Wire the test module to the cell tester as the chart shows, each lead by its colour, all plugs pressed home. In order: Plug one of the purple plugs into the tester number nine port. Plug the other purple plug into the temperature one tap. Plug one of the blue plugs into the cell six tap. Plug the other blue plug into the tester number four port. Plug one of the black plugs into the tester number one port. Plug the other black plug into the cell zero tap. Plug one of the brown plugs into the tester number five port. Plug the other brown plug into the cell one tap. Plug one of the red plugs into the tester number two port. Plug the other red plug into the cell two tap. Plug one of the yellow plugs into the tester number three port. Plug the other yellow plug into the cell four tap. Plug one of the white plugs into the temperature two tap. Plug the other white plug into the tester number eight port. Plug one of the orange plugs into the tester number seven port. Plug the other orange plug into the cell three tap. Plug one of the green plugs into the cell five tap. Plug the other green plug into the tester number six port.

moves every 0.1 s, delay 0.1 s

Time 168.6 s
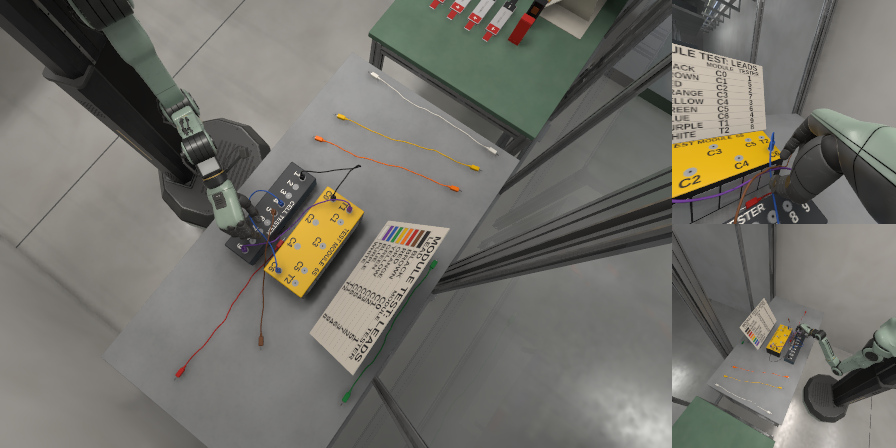C578 R445779307541588477508471405016t520531649i520580650m508552589r487548580e378793406

R500495472490489511500
R501497472491489511500
R501498472491489511500
R500500472490489511500
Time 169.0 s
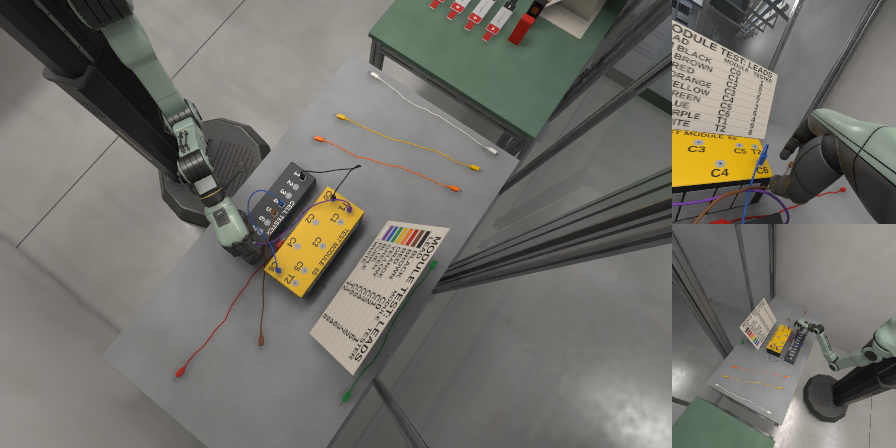C578 R445778294530591471531462413016t520531649i520580650m508552589r487548580e382791396

R500501472490489511500
R500502471490489511500
R500503471491489511500
R500505471491489511500
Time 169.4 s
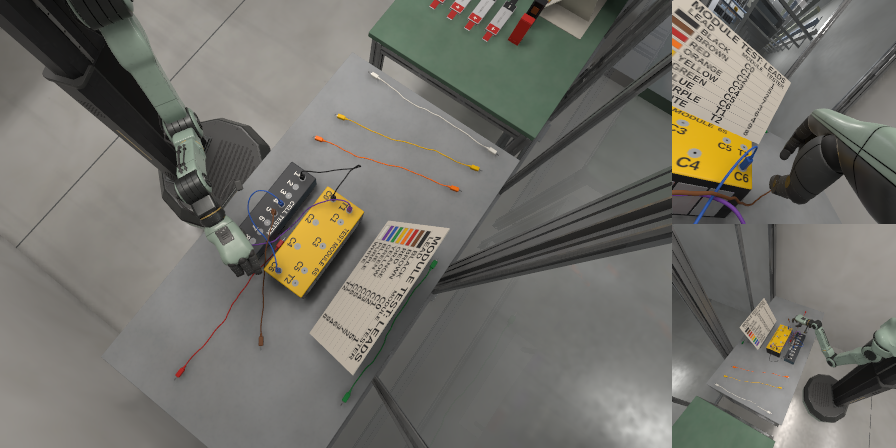C578 R445778280520590462552457426016t520531649i520580650m508552589r487548580e384788388

R500506471490489511500
R500508472490489511500
R500510473491489511500
R500511472491489511500
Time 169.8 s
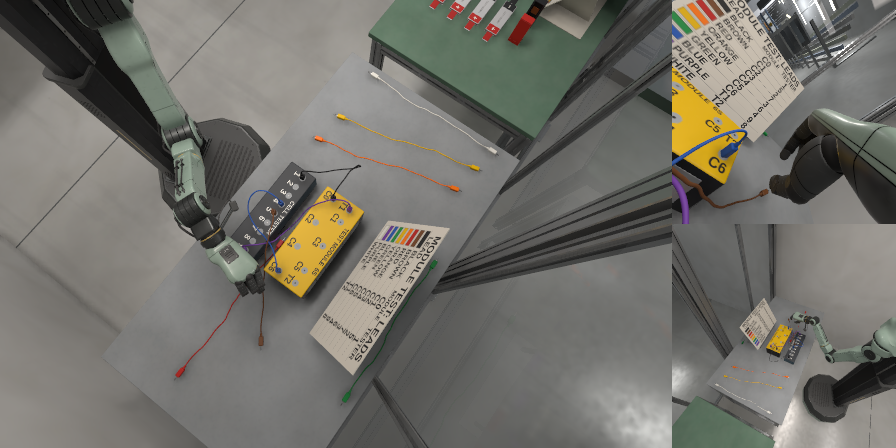C578 R445781267512587452571459444016t520531649i520580650m508552589r487548580e385785379

R500512472490489511500
R500514473490489511500
R500516474490489511500
R500517475491489511500
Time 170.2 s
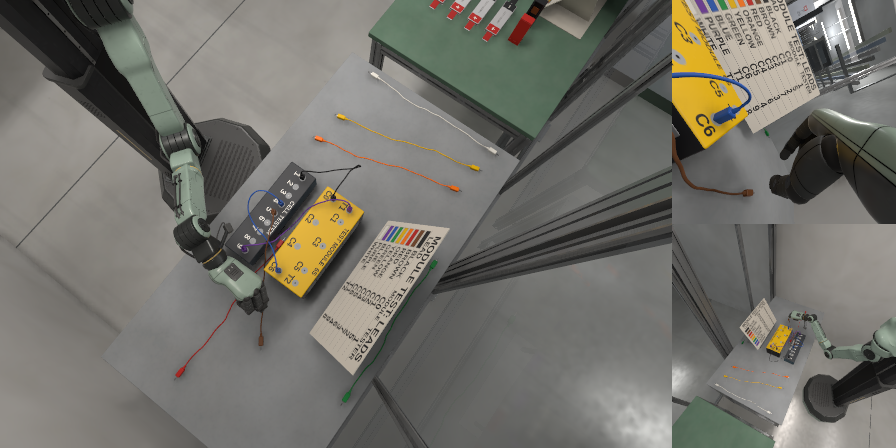C578 R445787254507580441586466463016t520531649i520580650m508552589r487548580e386781372

R500519476491489512500
R500521476490489512500
R500523477491489511500
R500525479491489511500
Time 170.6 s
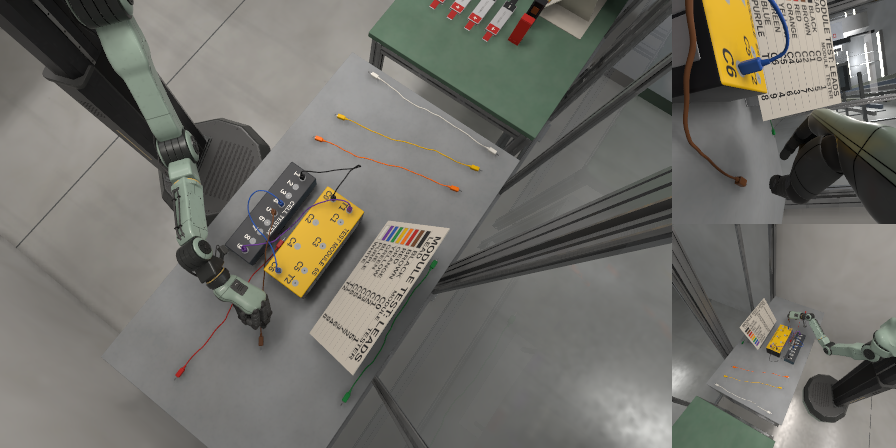C578 R445797241504571430597480485016t520531649i520580650m508552589r487548580e387775362

R500526481491489511500
R500528485492490510500
R500527488493492509500
R500523493496495505500
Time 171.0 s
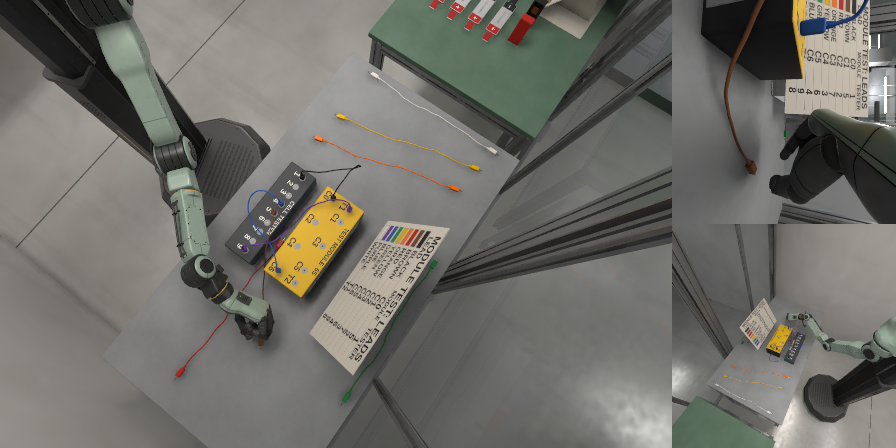C578 R445807233504563422600493500016t520531649i520580650m508552589r487548580e387772357

R500517498
R499509500500500500500
hold
hold
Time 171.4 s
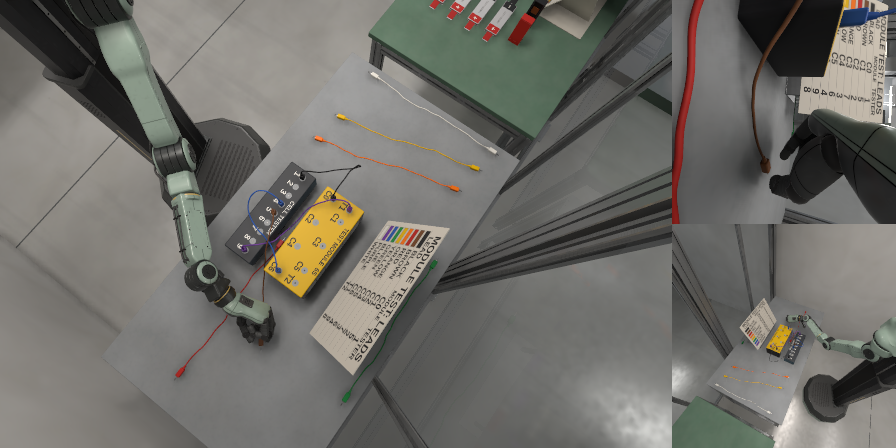C578 R445813232505561421600496503016t520531649i520580650m508552589r487548580e387770355

hold
hold
R501507500
R501515500
R501516500
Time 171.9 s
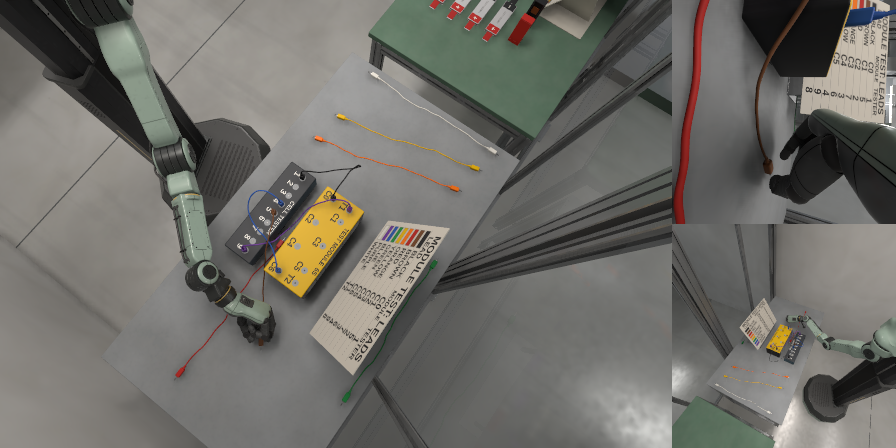C578 R445815232505561421600496503016t520531649i520580650m508552589r487548580e387770355

R500513500
R500508500
hold
R500502501
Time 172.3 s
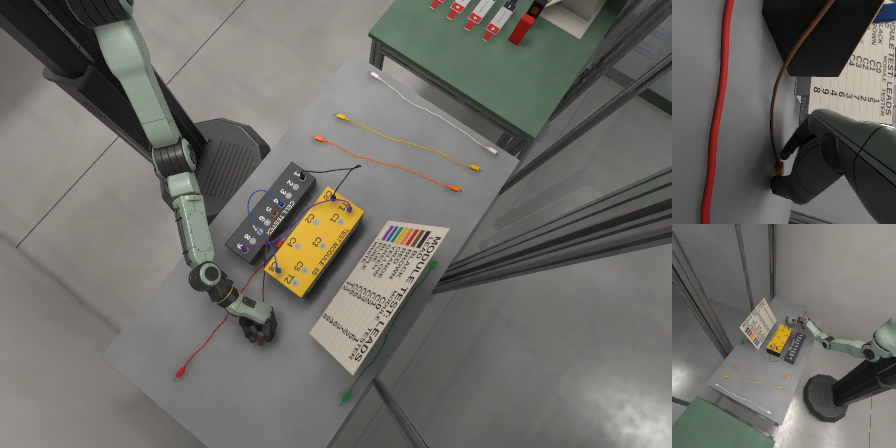C578 R445819232505561421600496503016t518532648i520580650m508552589r487548580e388769354

hold
R500502501500500500500t502501500i500498500
Rt502505500i500495500
hold
Rt502505500i501494500
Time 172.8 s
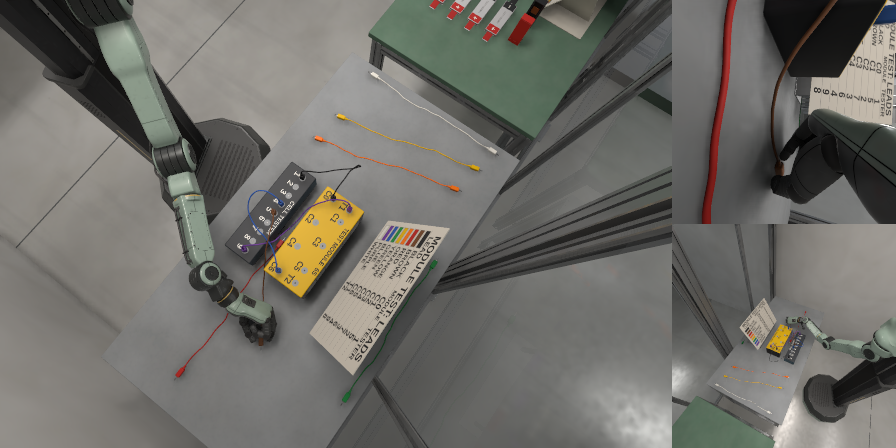C578 R445819232505561421600496503013t518533649i520578650m508552589r487548580e388769355

Rt502504500i501494500
Rt502504500i501494500
R499502500t501504500i501493499
Rt501504500i501492499
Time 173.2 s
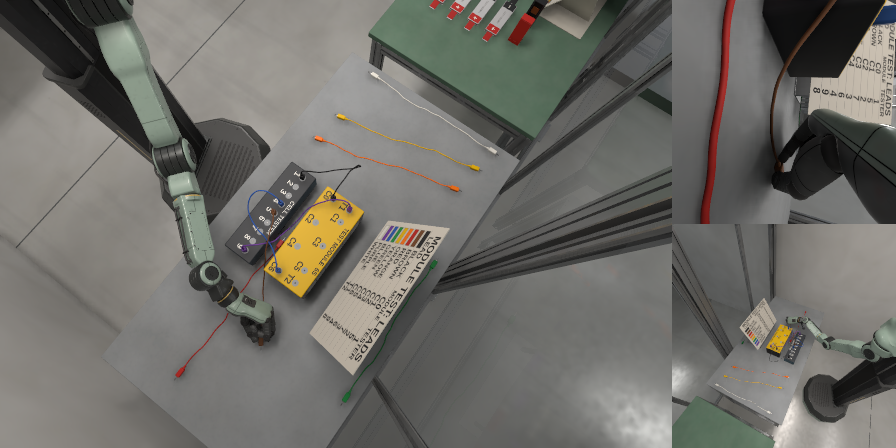C578 R445819232505561421600496503006t519538649i521574651m508552589r487548580e388769355

Rt501504500i501493499
Rt501502500i501498500
Rt502512496i503486495m500500499r500500499
Rt503525491i505474489m500500496r500500496
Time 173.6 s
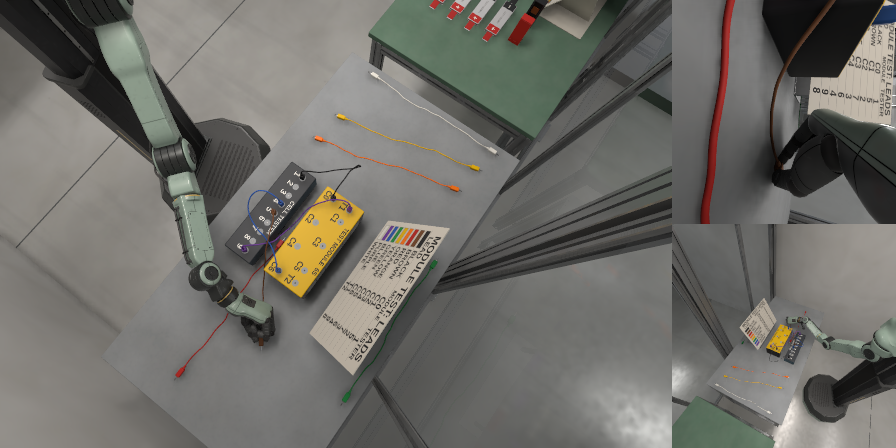C578 R445819232505561421600496503002t519540649i521571651m508552589r487548580e388769355

Rt505534485i507464482
Rm500500496r500500496
Rt506532486i505464482m500500496r500500497
Rr500500497
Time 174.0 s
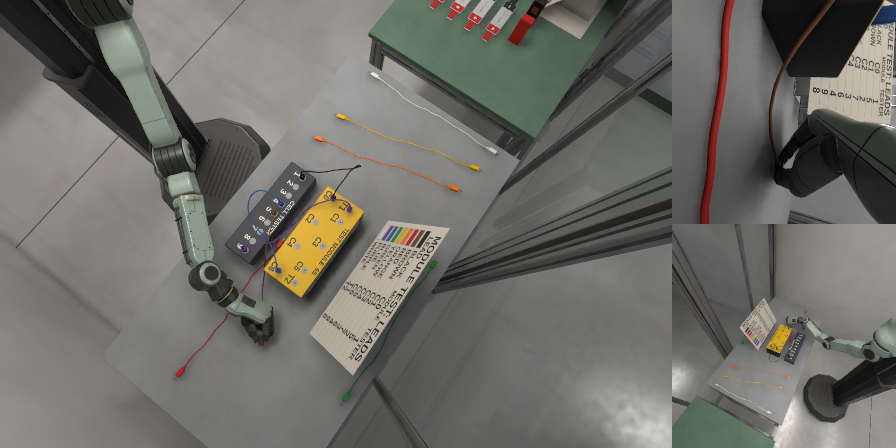C578 R445819232505561421600496503000t517543648i522569650m508552585r487548575e388769355

Rm500500496r500501497
R499501500
R499493500m500500496r500501497
R500481500501499500500
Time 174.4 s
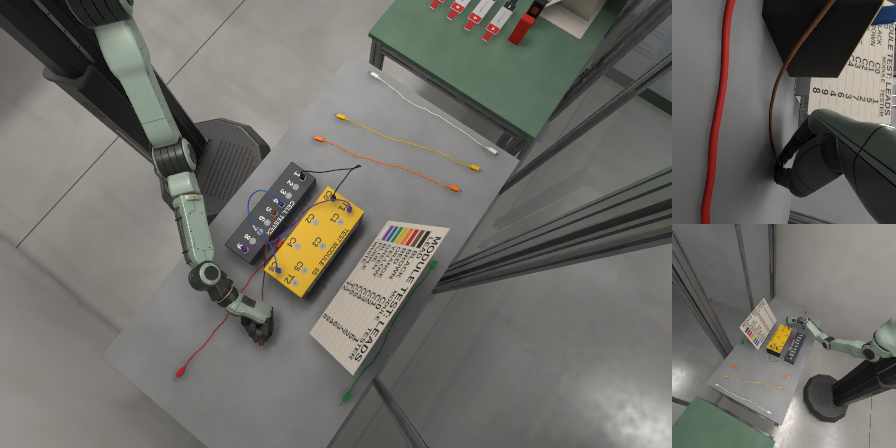C578 R445819232505561421600496503000t517543648i522569650m508553580r487549571e388769355

R501466502503498498500t507527489i506471486m500500497r500501497
R502456505505498497500t506520493i504478491m500501497r500501497
R504452511507498496500t505516495i503481493r500501498
R507451516508498496500t505520493i504478491m500501498r500502499
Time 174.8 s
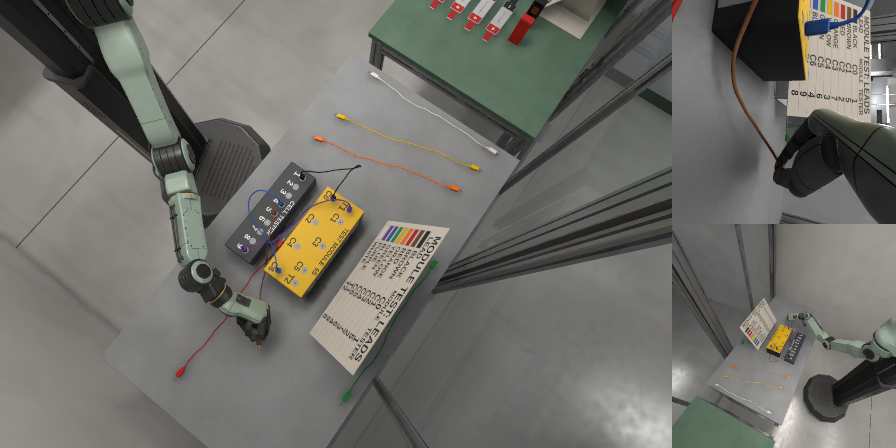C578 R446801235510566426599491506000t518542648i522569650m508554576r486551567e387769355

R509454522508498496500t506524491i505474489
R510455526509498496500t506528489i506471487
R511457528510497495500t506531487i506468485
R512457529510497495500t506534485i507465482m500500501
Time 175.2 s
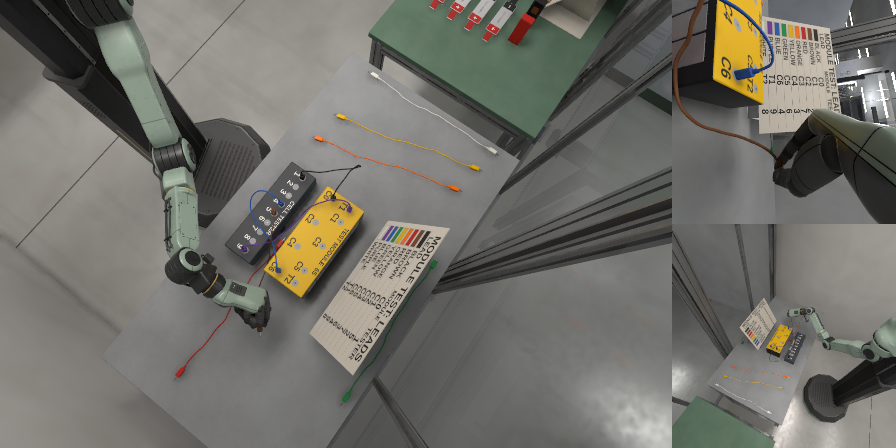C578 R449783245516573434599485507000t519542648i522568650m508554575r486552567e387770355

R513460531511497495500
R513460532511497495500t507534485
R513460532511497496500
R513460532512497496500
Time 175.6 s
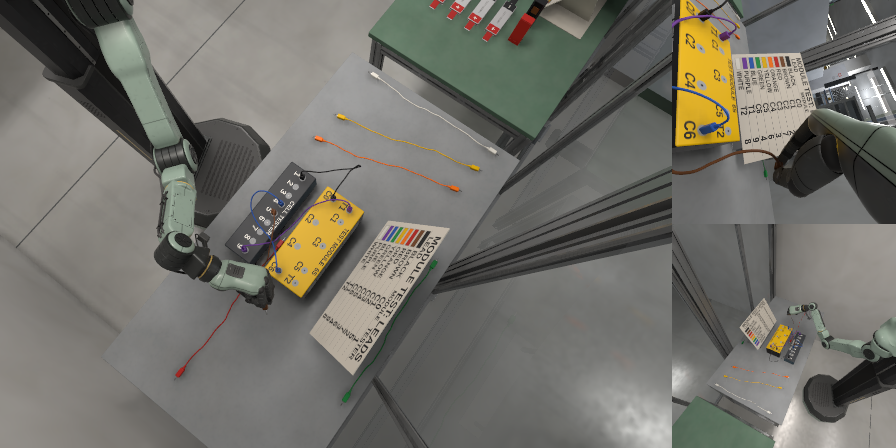C578 R456764261524582448597476508000t518543648i522568650m508554576r486552567e390767353

R514460532512497496500
R513460531512498496500
R513460531513498496500
R514461531513497496500
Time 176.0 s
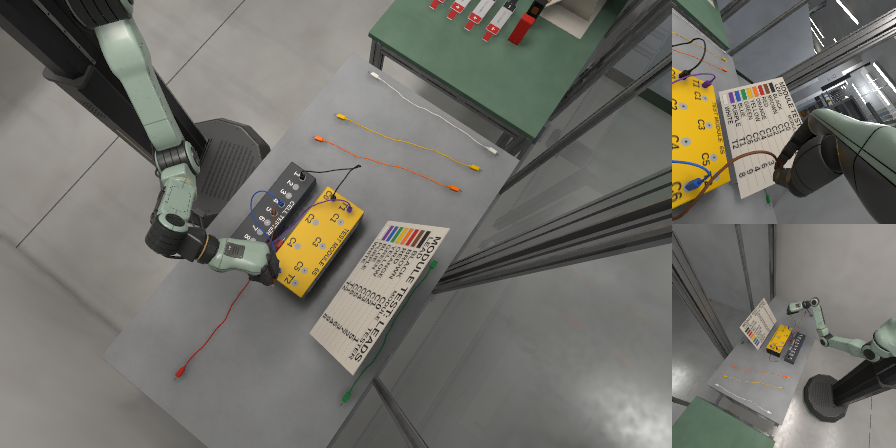C578 R460749274530587462595470506000t518543648i522568650m508554576r486552567e393763350

R514461532513497496500
R514461532513498497500
R514460532514498497500
R516462532514498497500
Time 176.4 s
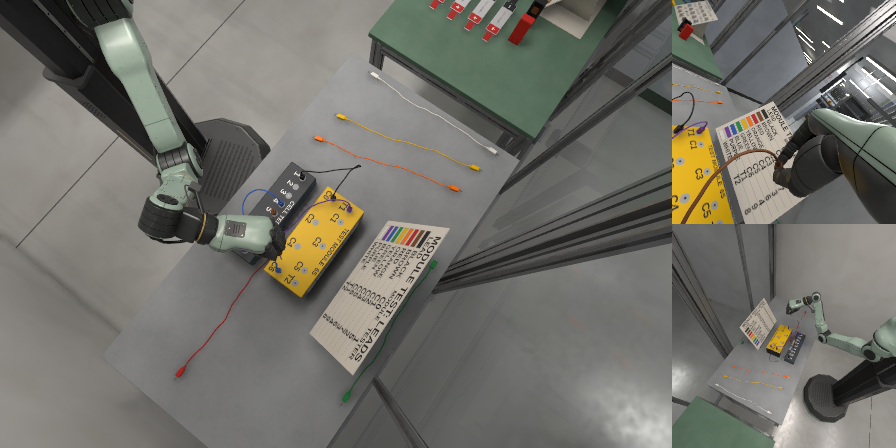C578 R467729290536592482593464502000t518543648i522568650m508554576r486552567e399754344

R520464531514498498500
R526468529514498499500
R534474527513498499500t507531487i506468485
R540480524513499499500t507525490i505473488m500500499
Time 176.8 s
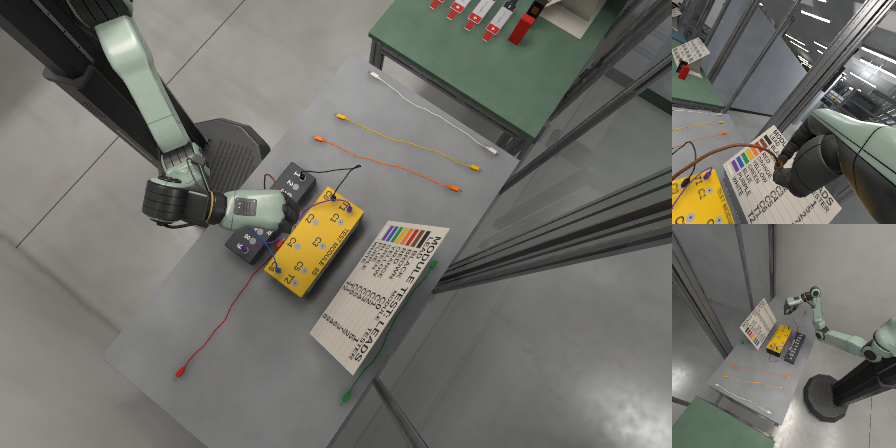C578 R476717302538593500593462498000t518543648i522568650m508554576r486552567e405747341

R545489519513500499500t506519493i503480492r500500499
R548499513513500500500t505517494i503482493
R548511506513500501500t505521492i504478491
R546521501512501501500t505525491i505475490r500500501
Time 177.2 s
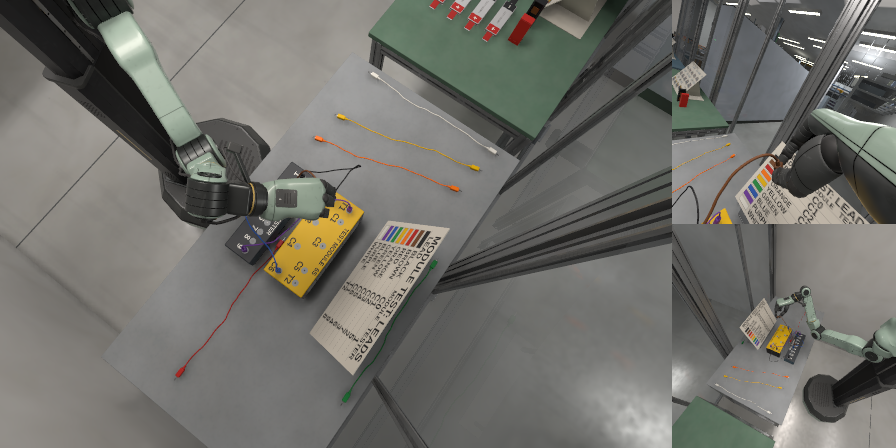C578 R497713311537591519593464491000t520542648i522569650m508554575r486552566e417740343

R540532499512502501500t505528489i505472487
R532540499511502502500t505531487i506469485
R520547500511502502500t506535485i507466483
R507551501510503503500m500500501
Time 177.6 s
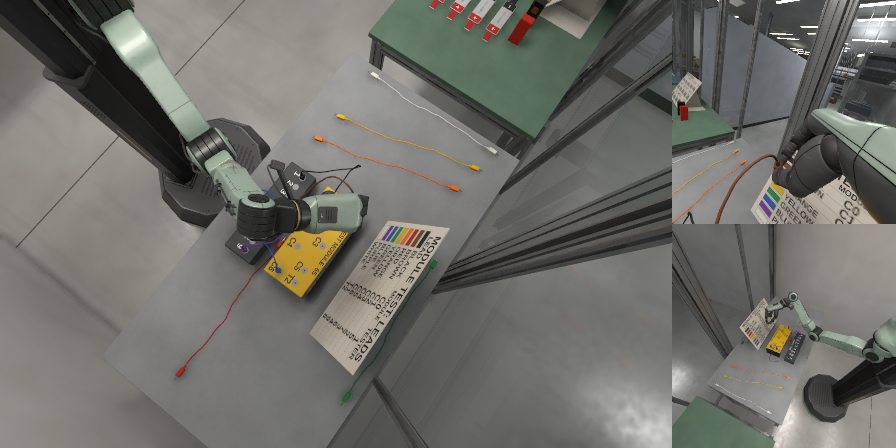C578 R513728312533587536594471484000t520542648i522568650m508554575r486552567e423739347

R495552502510504504500
R486551503510504505500t506532487i506469485
R483550502509505506500t505525490i505475489m500501499r500500499
R483550502509505506500t504517494i503482493m500501498
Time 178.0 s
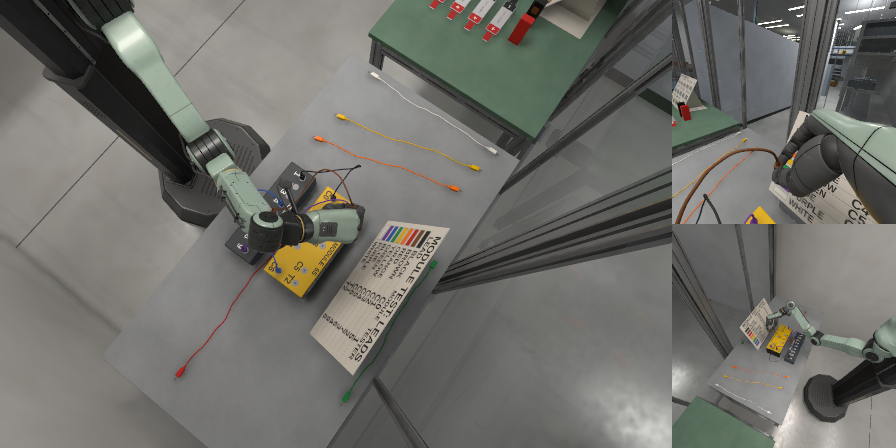C578 R510751314529583548595481474000t520542648i522568650m508554576r486552567e419749351

R486551502508506507500t504516495i503484494m500500499
R490551501507507508500
R494547501506506507500t503518494i503482493
R497541501504505505500t503517495i502483494m500500501
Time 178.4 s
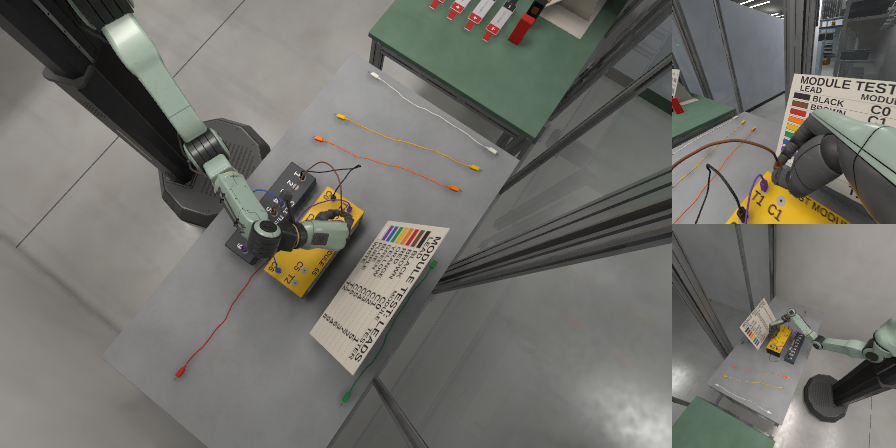C578 R504773314526579555593495464001t520541648i522568650m508554575r486552566e414759356

R499530501502503503500t503520493i503480492r500500501
R500519500500501502500t504524491i504477490
R500509500t504527489i505474488
R500503500t503520493i503480492m500500499r500500499
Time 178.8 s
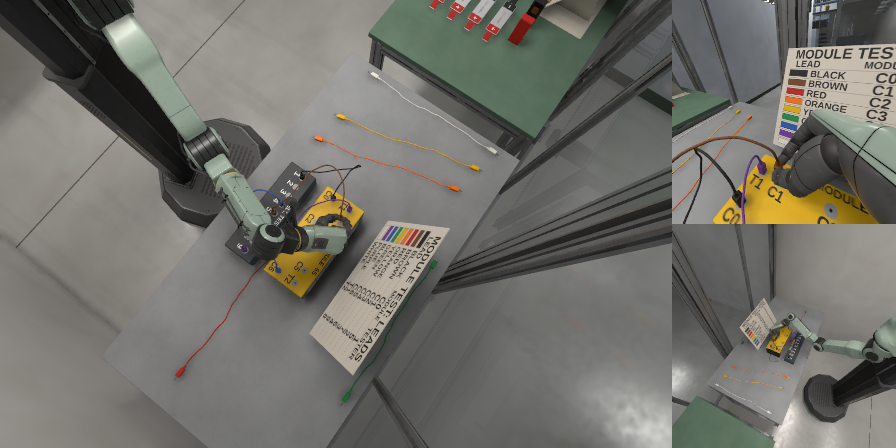C578 R504785315524579557592500461001t520542648i522568650m508554575r486552567e412762359

Rt503516495i503484494
hold
Rm500500501r500500501
hold
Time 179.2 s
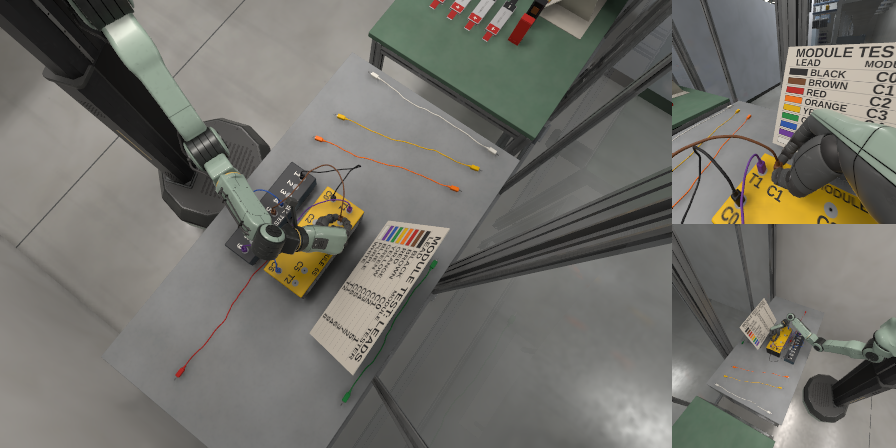C578 R504785315524579556592500460001t520541648i522568650m508554575r486552566e412762359

hold
R501504499
R501509499501500499500
R501508499
R500505499
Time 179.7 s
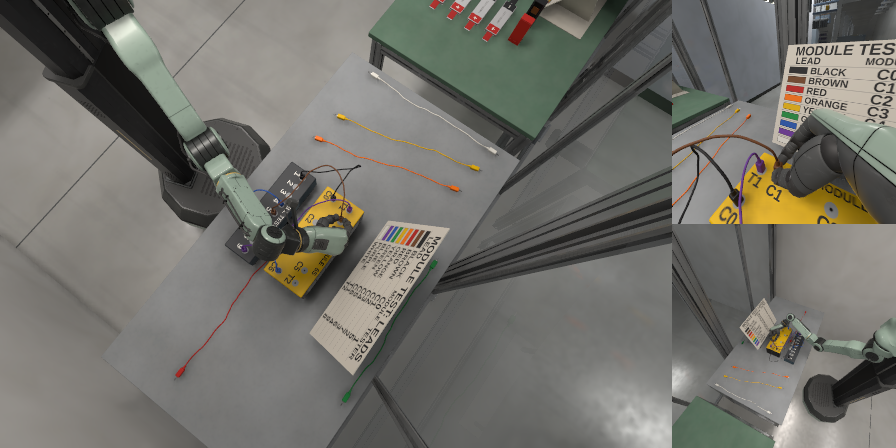C578 R504787314525578557592500461001t520541648i522568650m508554576r486552567e412762359

R500504500
R500505500
R500505500
R499505501
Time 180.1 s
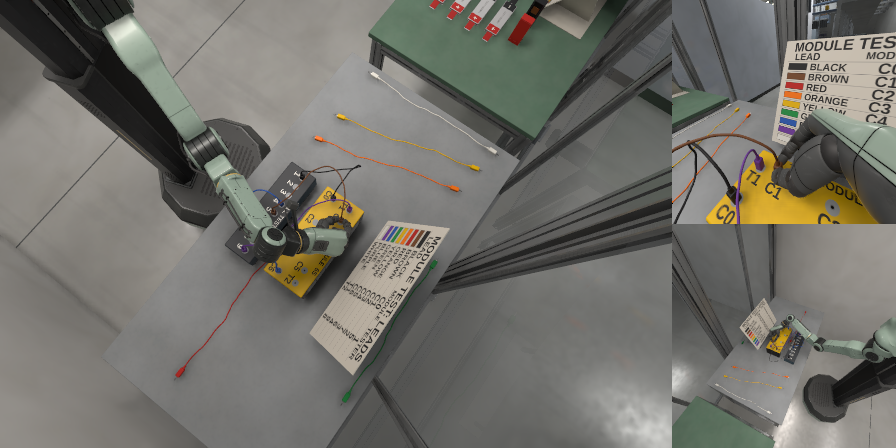C578 R504790314525578557592500460001t521541648i522568650m508554576r486552567e412762359

Rt501518494i502482493
Rt501522492i503478491
Rt502525490i505475489
Rt503528489i505472488
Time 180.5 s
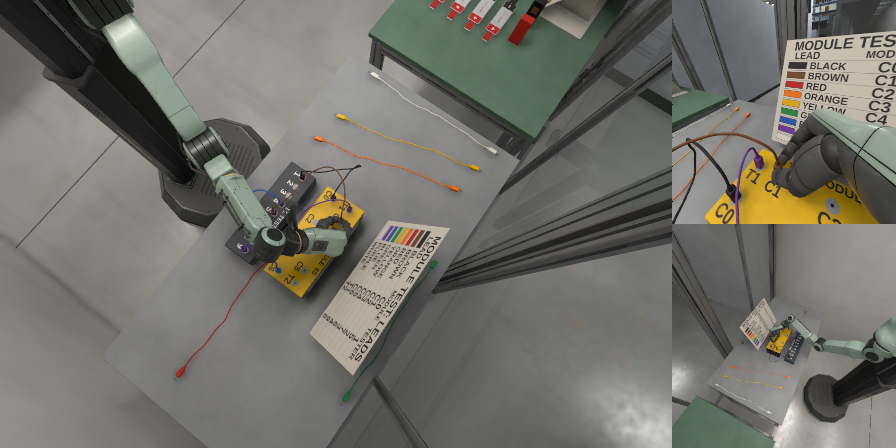C578 R504790314525578557592499460001t520542648i522568650m508554576r486552567e412763359

R500503501t504533486i507467484
R499507501t504534485i507465483
R499510502
R499508502
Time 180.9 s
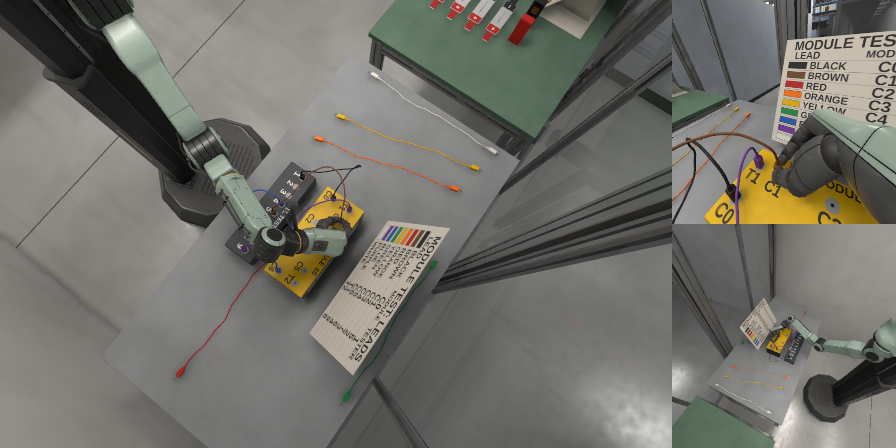C578 R504791314525578557592499460000t520542648i522568650m508554576r486552567e411763359

R499507502
hold
hold
R499510502
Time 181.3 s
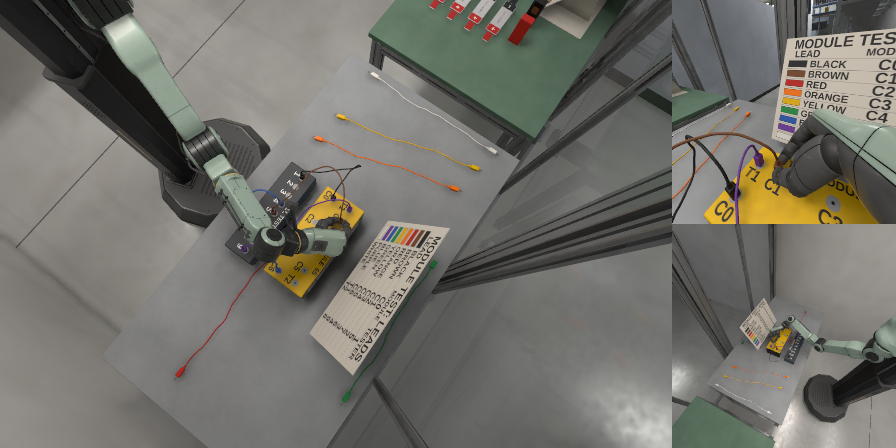C578 R504791314526578557592499460000t520543648i522568650m508554576r486552567e411763359

R498513502
R498515503
R498513503
R498513503
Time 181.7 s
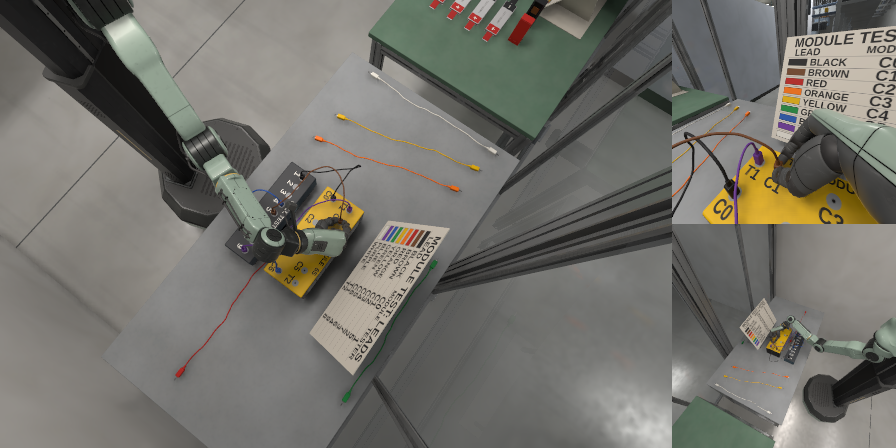C578 R504793314526578557592498460000t521543648i522569650m508554576r486552567e411764360

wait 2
R499509502
R500505502
R500502501
R500499500
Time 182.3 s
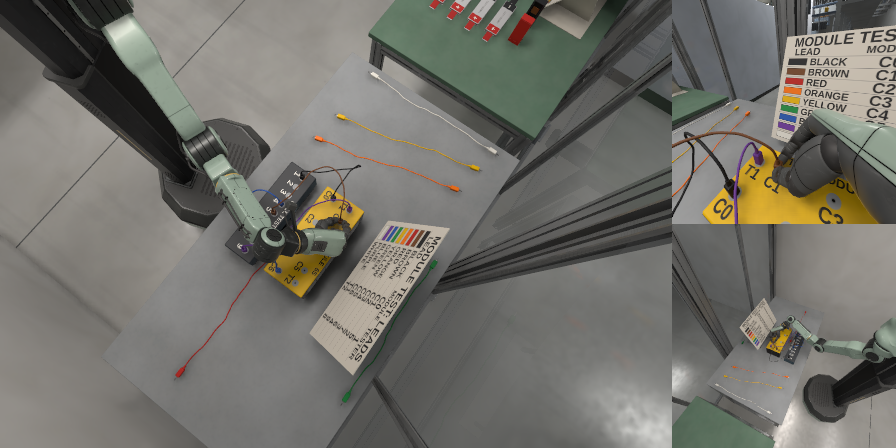C578 R504793314526578557592499460000t521543648i522569651m508554576r486552567e411764360

R500498500500500501500
hold
Rt503527489i505470486m500500499r500500499
Rt502520493i504477491m500500498
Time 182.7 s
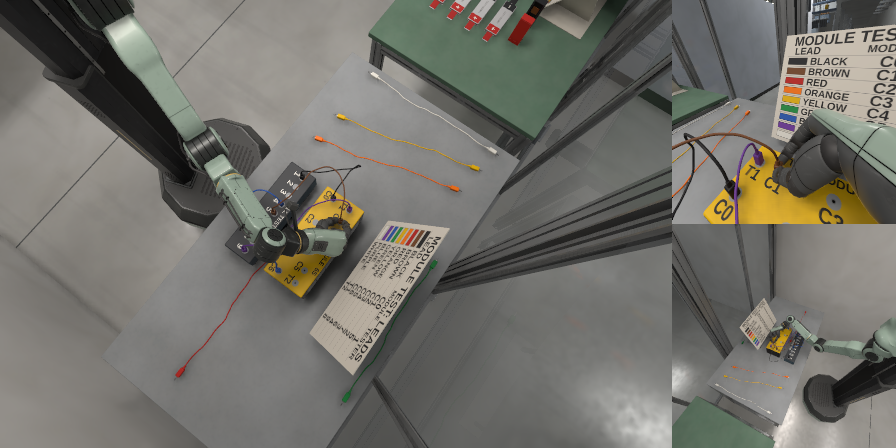C578 R504793314525578557592500460000t520543648i522569651m508554576r486552567e411764360

Rt502518494i503479492m500500499
Rt503522492i503475489
Rt504526490i505472488m500500501
Rt504529488i504469485r500500501
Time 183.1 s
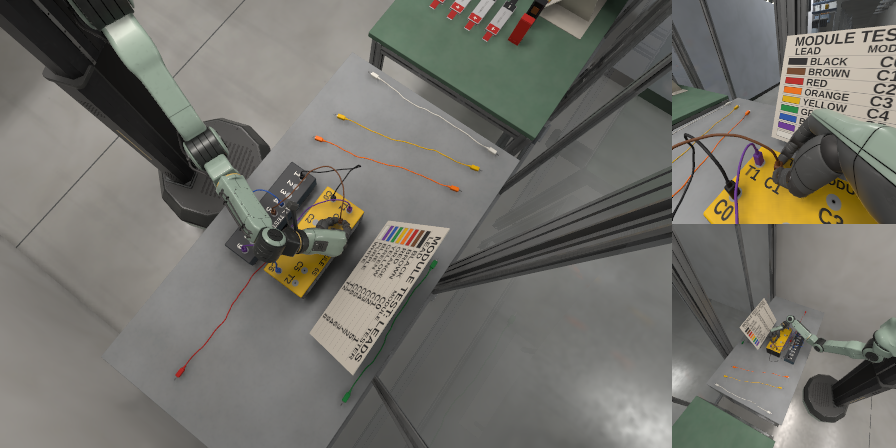C578 R504792314525578557592500460000t520543648i523569651m508554574r486552566e411764360

Rt504529488i503468484
R500501500t503513496i503485495
R500503500t501500500i501500500m500500499r500500499
R500504500t501499500i501501500r500500499
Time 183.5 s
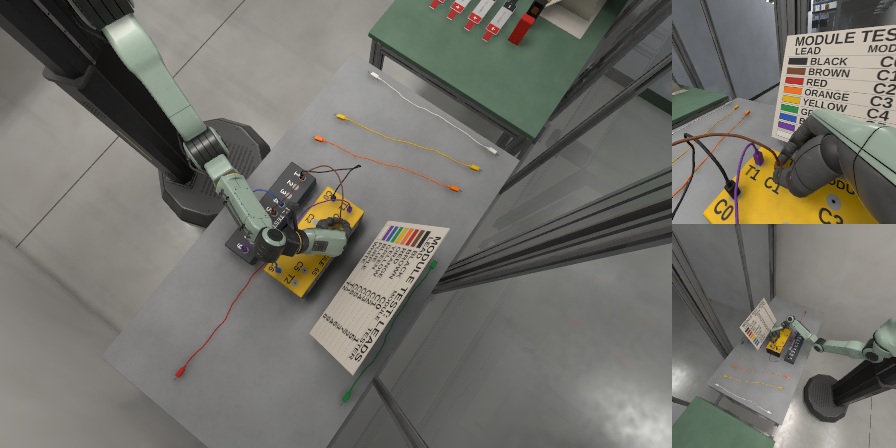C578 R504793314525578557592500460000t519543648i523569651m508554575r486552567e411763359

Ri501501500
R499498498t500499500
R498491495t500498500i501501500
R496485492t500494500i500506499m500499503r500499502
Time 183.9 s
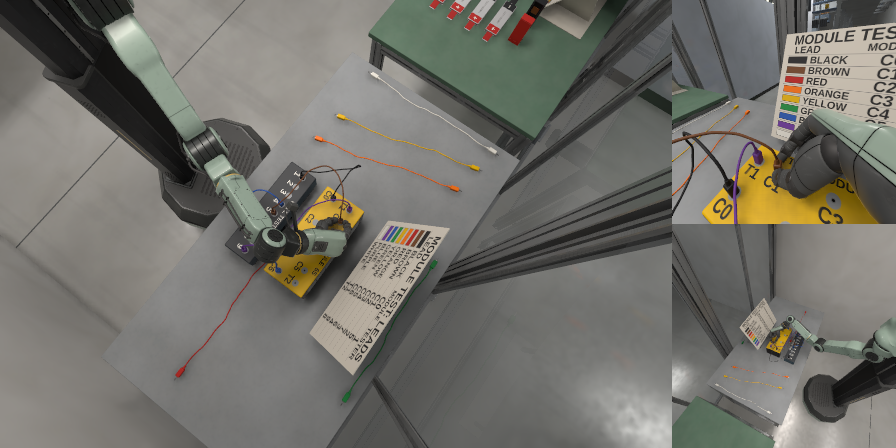C578 R504793314525578557592500460003t520541648i525572651m508554574r486552566e411763359

R495482491t500493500i497508499m500499507r500497507
R496483492t500495500i497506499r500497509
R498487494t500499500i497502500m500500507r500497508
R499493497m500500507r500499506
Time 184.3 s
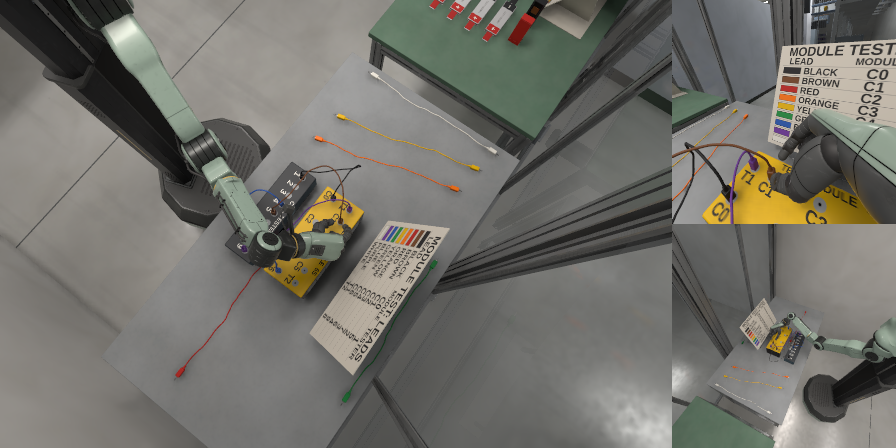C578 R502786310525578557592500460013t520534648i522579650m508553580r487549573e411760356

Ri499499500m500499506r500500504
Rm500499504
Rm500500502
Rt500498501i499501500m500500502
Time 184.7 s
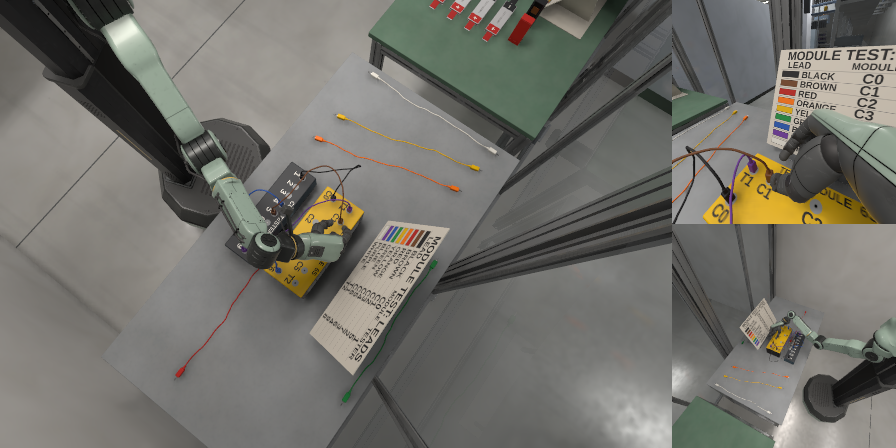C578 R502784309525578557592500460011t520535648i521578650m508552588r487549579e412759355

R498493499t500497501i499502500
R496485497498500501500
R487480489495501503500t500499500
R476479480492501505500i500501500
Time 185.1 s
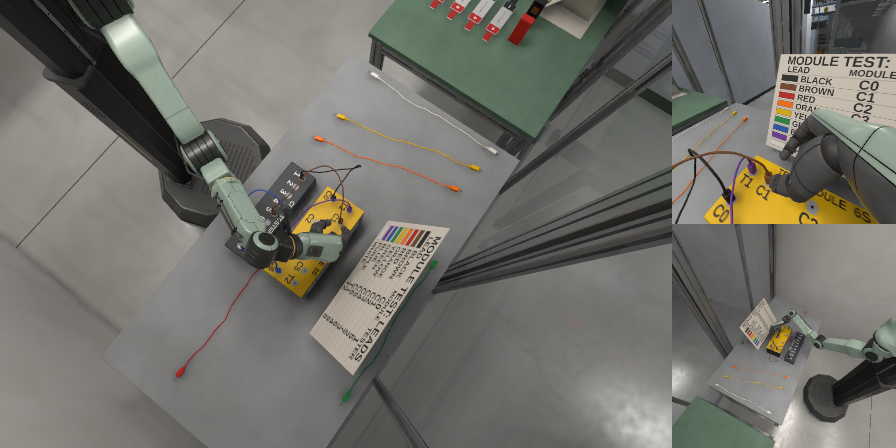C578 R499779307523581554591500460015t520532649i520580650m508552589r487549579e411759354

R468483473490501506500
R465490470488502507500
R463495468488502507500
R463498467488501507500
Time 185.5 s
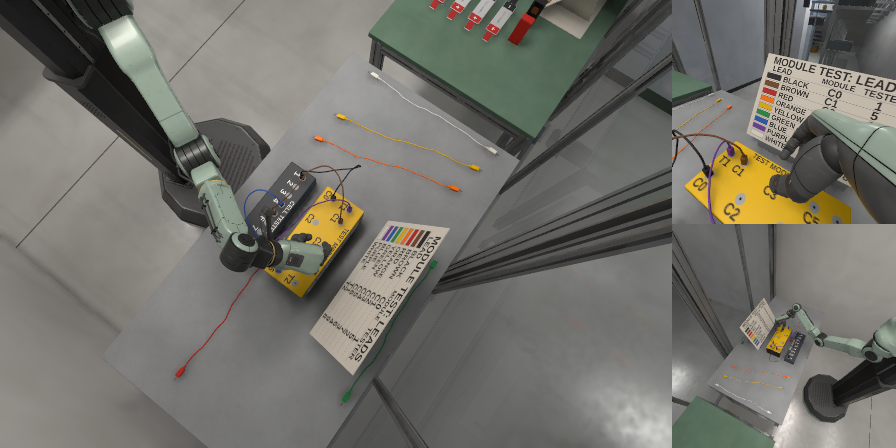C578 R486774295518590540590501457015t520532649i520581650m508552589r487549579e408757351

R463500467488501507500
R463502467487501508500
R463504467487502508500
R464505468487502507500
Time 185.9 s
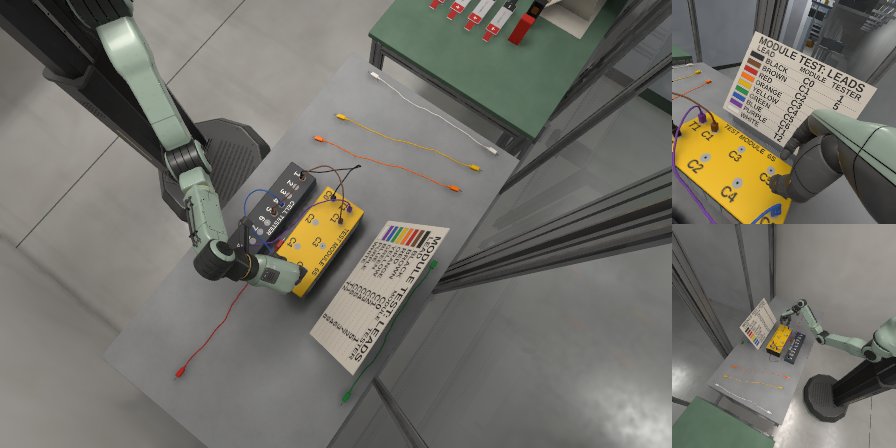C578 R466775277507598520589503454015t520532649i520581650m508552589r487549579e401756346

R464507468487502507500
R463508468487502508500
R464509468487501508500
R464510468487501508500
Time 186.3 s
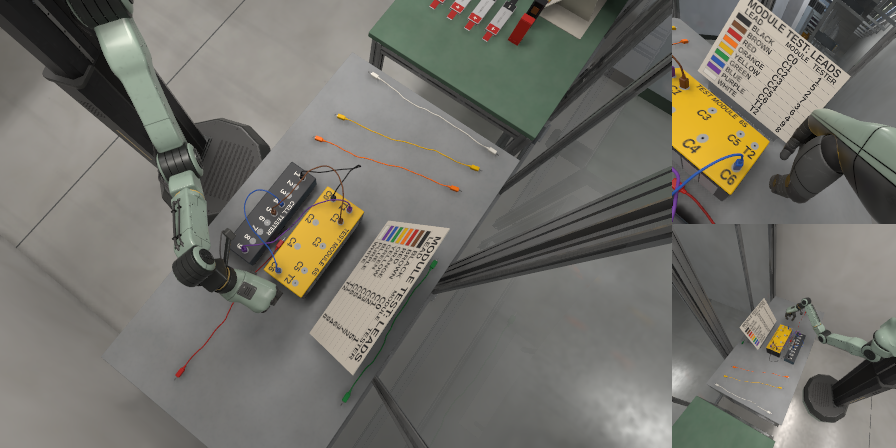C578 R452778264498600503587503451015t520532649i520581650m508552589r487549579e397756345

R464511468486502508500
R465511469486502507500
R464513469486502507500
R464514469486502508500
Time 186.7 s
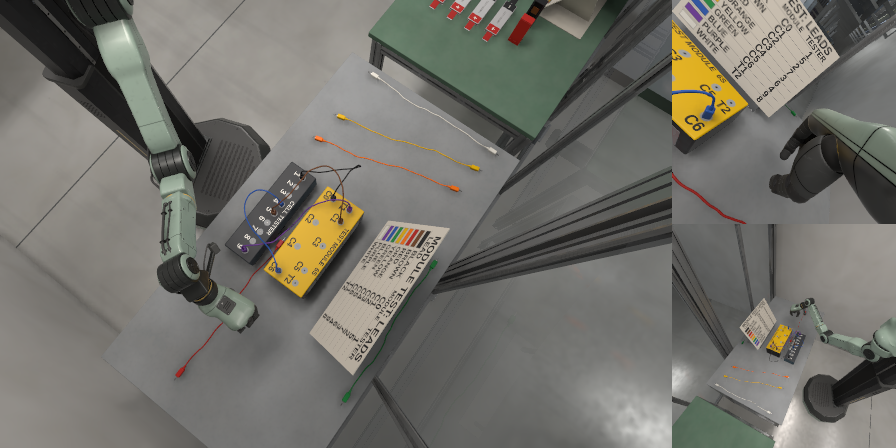C578 R433783246486597480586502448015t520532649i520581650m508552589r487549579e391759345

R464515470486502508500
R465516470486502507500
R464518470486502507500
R464519471486502508500
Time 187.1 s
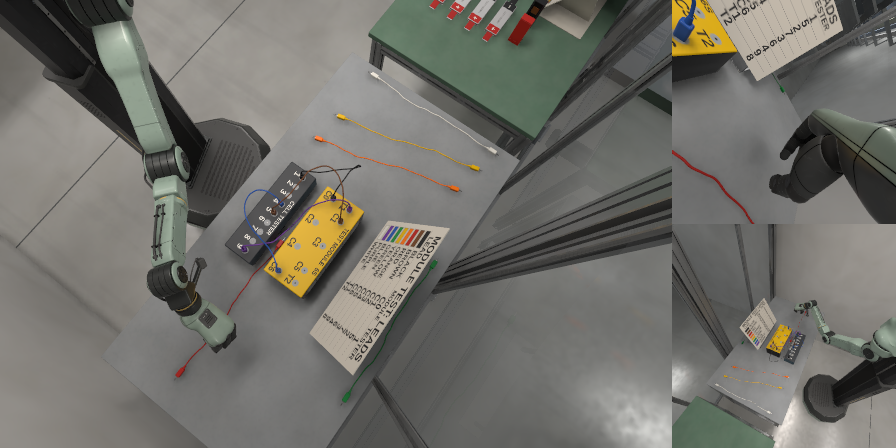C578 R419789233476590464584501446015t520532649i520581650m508552589r487549579e387761346

R464520472485502508500
R466522472485502508500
R465524473485502508500
R466525474485501507500
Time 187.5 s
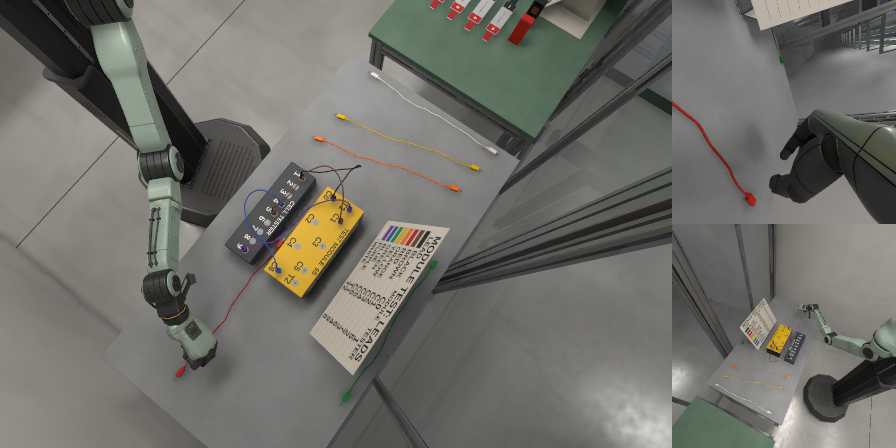C578 R402798219464577447582499443015t520532649i520581650m508552589r487549579e382763347

R469528478487501506500
R474528482489501506500
R483524489492501504500
R493519495
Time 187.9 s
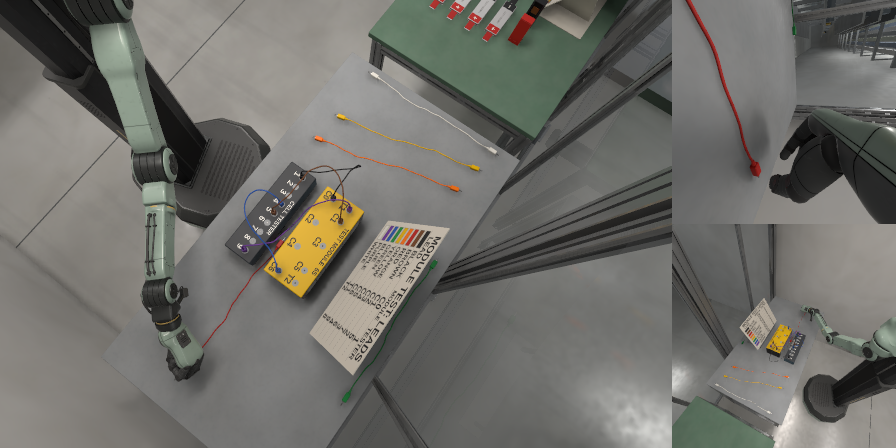C578 R389809209457563436581497442015t520532649i520581650m508552589r487549579e377763347

R499512499
hold
hold
hold
